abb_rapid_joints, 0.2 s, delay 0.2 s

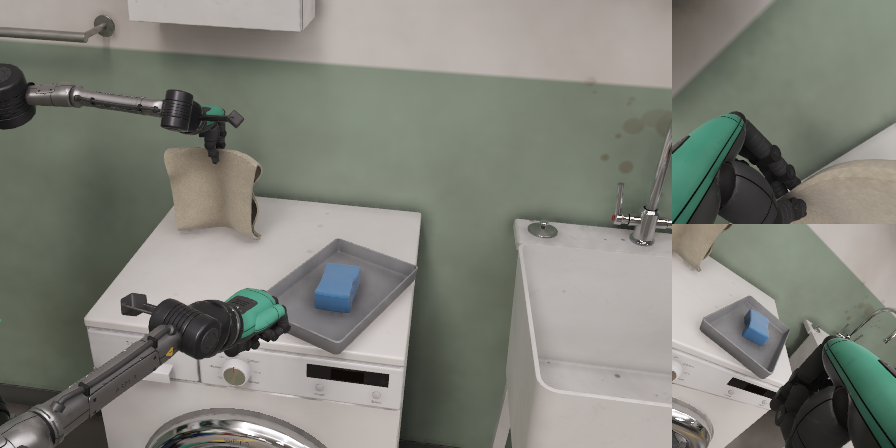R joints 67 108 -58 131 102 -27 -6, 458 -303 153, 31 16 -94, 83 44 35, 0, tips 21 44 80, 18 45 124, 6 44 74, -10 40 66, -23 39 60. L joints 119 32 -106 82 48 -90 93, 681 238 209, 27 26 -93, -66 -66 -37, 3, tips 14 -19 124, 20 -38 120, 5 -36 119, -10 -43 56, -22 -42 51. Torso joints 212. Camera 83 -991 788, 52 70 -49, 81 -58 3
T_ROB_R: MoveAbsJ [67.5,107.8,-58.4,130.9,102.4,-27.1,-5.8], vmax, fine, tool0;
T_ROB_R: g_MoveTo 0.0;
T_ROB_R: Set_thumb [21.0,43.7,80.3];
T_ROB_R: Set_index [17.8,45.1,123.5];
T_ROB_R: Set_middle [6.4,43.8,74.4];
T_ROB_R: Set_ring [-10.1,40.0,66.2];
T_ROB_R: Set_little [-22.7,38.8,59.8];
T_ROB_L: MoveAbsJ [118.8,32.1,-105.7,82.0,48.2,-90.4,93.5], vmax, fine, tool0;
T_ROB_L: g_MoveTo 2.7;
T_ROB_L: Set_thumb [14.5,-19.4,124.3];
T_ROB_L: Set_index [20.3,-37.7,120.4];
T_ROB_L: Set_middle [4.7,-36.5,118.6];
T_ROB_L: Set_ring [-9.9,-42.7,56.0];
T_ROB_L: Set_little [-21.9,-42.0,50.7];
Set_torso [212.3];

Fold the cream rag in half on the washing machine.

T_ROB_R: MoveAbsJ [67.4,107.7,-58.5,130.8,102.2,-27.0,-5.7], vmax, fine, tool0;
T_ROB_R: Set_thumb [21.2,44.4,80.3];
T_ROB_R: Set_index [17.4,47.3,124.0];
T_ROB_R: Set_middle [6.4,43.5,74.8];
T_ROB_R: Set_ring [-10.0,39.9,66.5];
T_ROB_R: Set_little [-22.4,38.6,60.4];
T_ROB_L: MoveAbsJ [118.6,31.0,-107.8,94.5,46.2,-98.6,104.3], vmax, fine, tool0;
T_ROB_L: g_MoveTo 0.0;
T_ROB_L: Set_thumb [18.4,-53.0,113.2];
T_ROB_L: Set_index [16.8,-29.4,115.2];
T_ROB_L: Set_middle [4.1,-31.5,115.6];
T_ROB_L: Set_ring [-10.0,-43.0,55.9];
T_ROB_L: Set_little [-21.4,-41.7,50.9];
